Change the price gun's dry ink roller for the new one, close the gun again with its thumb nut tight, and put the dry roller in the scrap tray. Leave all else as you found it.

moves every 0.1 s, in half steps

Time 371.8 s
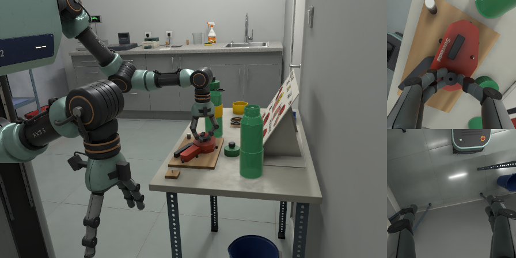C521 R458595375501600499538500592126t500425646i512574647m488574647e389561403 L506617537501600501599499514016t500517645i512485646m488484646e429559558

L498496499500516500500
L498498499500504500500
hold
hold
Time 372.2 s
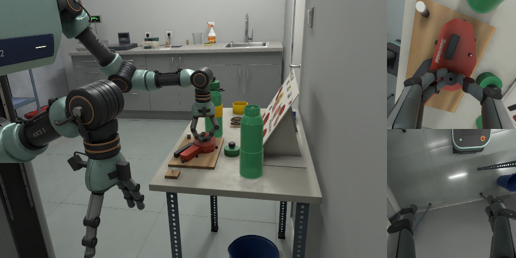C521 R458595375501600499538500592126t500425646i512574647m488574647e389561403 L506617537500600501600500506016t500518645i512485646m488484646e429559557

hold
Lt500488495i500510496m500510496
Lt500501500i500501500m500501500
Lt500501500i500499500m500499500
Lt500502500i500497500m500497500
Lt500503500i500496500m500496500
Lt500503500
Li500497500m500497500
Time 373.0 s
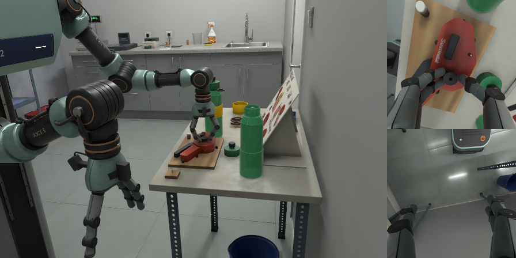C521 R458595374501600499538500592126t500425646i512574647m488574647e389561403 L506617537500600501600500506026t500522645i512480647m488479647e429559557

Lt500501500i500498500m500498500
Li500498500m500498500
Lt500501500
L497496501500488500500
L497496501501468498500i500499500
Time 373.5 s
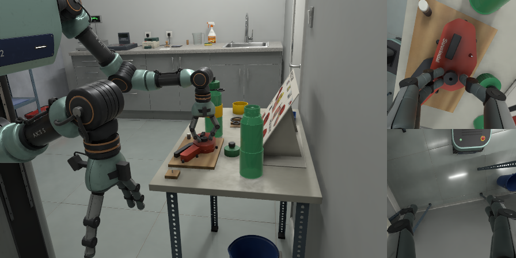C521 R458595374501600499538500592126t500425646i512574647m488574647e389561403 L506617537500600501599499513029t500523645i512478647m488478647e429559557

L497498501501442498500
L497498501500416500500
L497496501500400500500
L497496501500396500500
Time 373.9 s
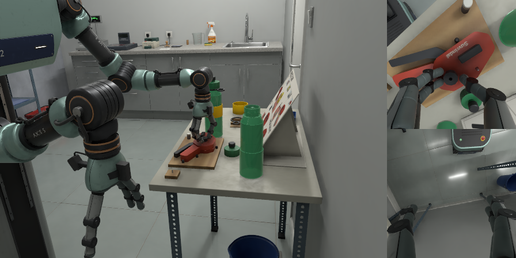C521 R458595375501600499538500592126t500425646i512574647m488574647e389561403 L505617537500600501571499570029t500524645i512477647m488478647e429559558

L496498500500396500500
L496498500500398500500
L497496501500396500500
L497496501500396500500
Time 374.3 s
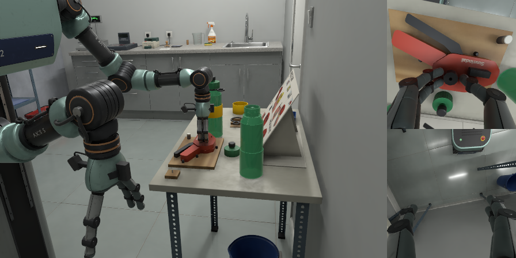C521 R458595375501600499538500592126t500425646i512574647m488574647e389561403 L505617537499600501501499600029t500524645i512477647m488478647e429559558

L498498499501396498500
L497500498501396498500
L497498498498396499500
L497498498498396499500
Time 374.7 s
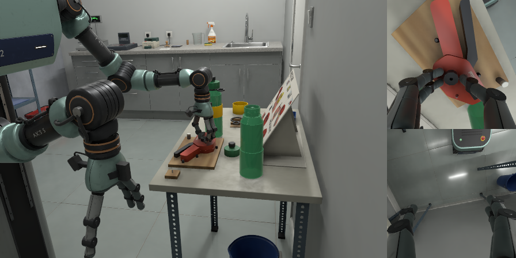C521 R458595374501600499538500592126t500425646i512574647m488574647e389561403 L505617536499600500429499571029t500523645i512477647m488478647e429560558

L497498501500398500500
L496498500500398500500
L497496498500396500500
L498496499500396500500
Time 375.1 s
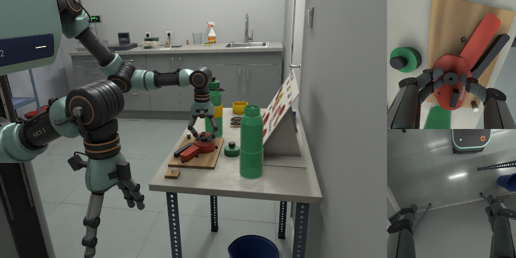C521 R458595375501600499538500592126t500425646i512574647m488574647e389561403 L506617535499600499400499501029t500523645i512477647m488478647e428560558

L498498499500398500500
L497498498500396500500
L498498496500398500500
L498498499500396500500
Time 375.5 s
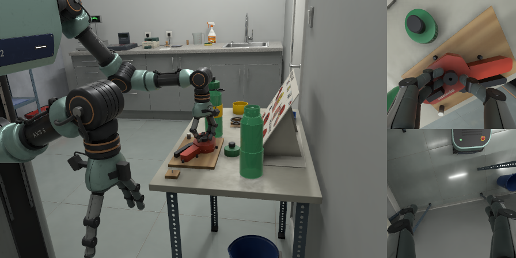C521 R458595375501600499538500592126t500425646i512574647m488574647e389561403 L506617536499600499429499430029t500523645i512477647m488478647e429560558

L498496499500394500500
L498496499501398498500
L498496499501396498500
L498498499500400500500
